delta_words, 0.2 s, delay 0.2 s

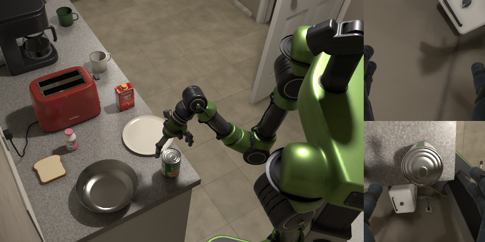R 35 1142 871, 0 100 0, 86 0 51, 116, tips 0 -67 146, 12 66 147, -12 66 146. L 45 1306 307, -40 88 -26, 90 33 -28, 126, tips 0 75 145, 12 -74 147, -12 -74 147. Camera 2216, 4 75 66, 100 -6 0

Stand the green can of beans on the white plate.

R left 3 down 34 away 3 tipaway 0 close 9t500506501i500496501m500495501 L right 0 tipaway 0
